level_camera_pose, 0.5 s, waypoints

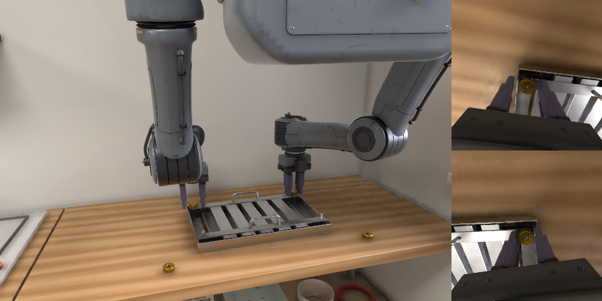R 212 409 1006, 0 100 0, 93 1 36, 30. L -110 409 927, 0 100 0, 98 0 18, 46. Base. Camera 458, -1 26 97, 100 3 0
R553602501500600500593501536030 L472602482500600500598500518046 B500500500

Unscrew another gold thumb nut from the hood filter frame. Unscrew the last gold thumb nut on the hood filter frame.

R553602501500600500592501539015 L472602482500600500598500520015
